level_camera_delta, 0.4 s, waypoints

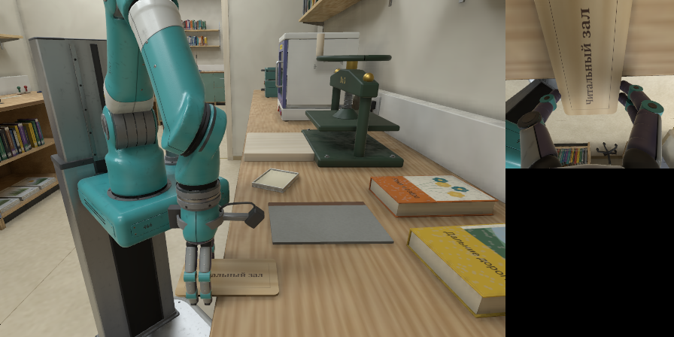R -75 310 364, 0 100 0, -1 0 -100, 76, tips 0 -46 122, 10 44 123, -10 45 123. Camera 317, 0 35 94, 100 1 0

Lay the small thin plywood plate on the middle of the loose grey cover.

R500489500500500500485t500509501i500494501m500494501
